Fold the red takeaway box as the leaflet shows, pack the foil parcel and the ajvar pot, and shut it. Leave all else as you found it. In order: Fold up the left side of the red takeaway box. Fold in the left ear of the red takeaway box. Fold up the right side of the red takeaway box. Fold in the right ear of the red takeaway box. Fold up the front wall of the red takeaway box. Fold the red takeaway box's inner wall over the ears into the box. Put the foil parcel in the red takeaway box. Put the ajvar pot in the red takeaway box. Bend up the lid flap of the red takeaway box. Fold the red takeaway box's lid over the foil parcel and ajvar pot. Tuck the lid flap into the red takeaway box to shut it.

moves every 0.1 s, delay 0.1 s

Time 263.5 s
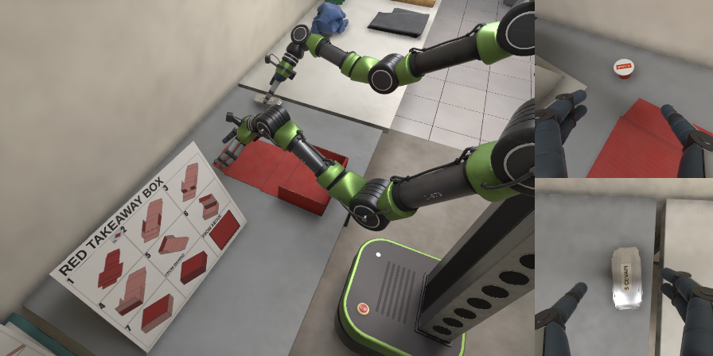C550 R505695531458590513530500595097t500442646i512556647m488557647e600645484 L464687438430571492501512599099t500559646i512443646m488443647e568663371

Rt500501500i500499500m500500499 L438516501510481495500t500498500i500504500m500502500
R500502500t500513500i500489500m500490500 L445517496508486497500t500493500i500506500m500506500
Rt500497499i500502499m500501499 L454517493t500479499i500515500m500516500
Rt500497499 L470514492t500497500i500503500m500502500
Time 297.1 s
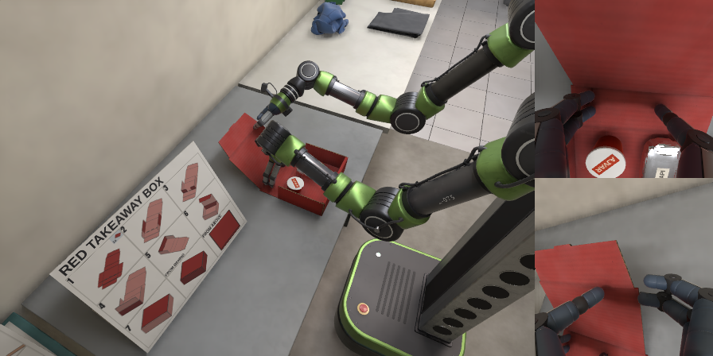C550 R491688473435576498532530590043t500467630i512532631m488523630e613662455 L509706431490599503547502588083t500553646i512452647m488453647e574664363

R455511530489519498500m500504501 L480480504t500498500m500501501
R459513527492521497500m500508502 L472483507t500494500m500498499
R464518522496521496500m500508502 L467490508t500494500
R470523517499521495500 L465494509
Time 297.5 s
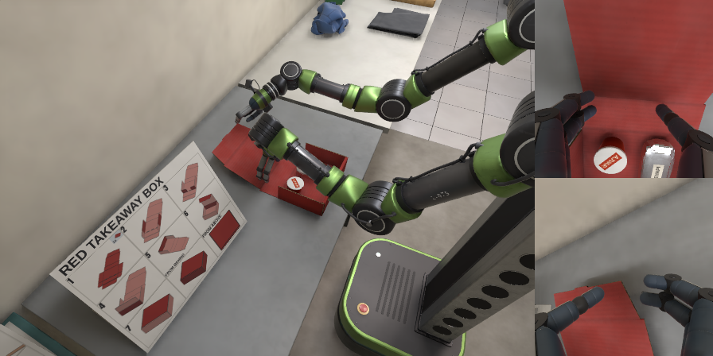C550 R477691483437578502551538577045t500467630i512532631m488528630e601654461 L503700433490599503547502588082t500552646i512452647m488454648e570662365

R478529511500517496500m500503500 L470496507
R488534503501511497500 L481497504
R496532498
L498500500
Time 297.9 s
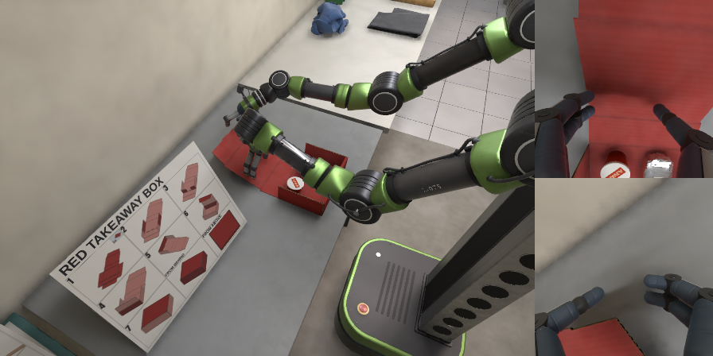C550 R470700486442581512565536567047t500467630i512532631m488532631e593648461 L494699435490600503547502588080t500550646i512452647m488452647e562656369

R501511498
hold
hold
hold
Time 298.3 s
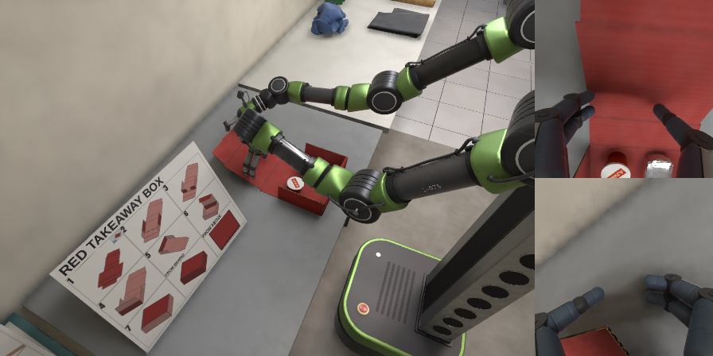C550 R470704486443581513565536567048t500467630i512532631m488532631e592647461 L494699435490599503547502588080t500550646i512452647m488452647e561656369

R500504494 L501506500
R498506489 L501511500
R496507484 L501514500
R493505482 L501513500
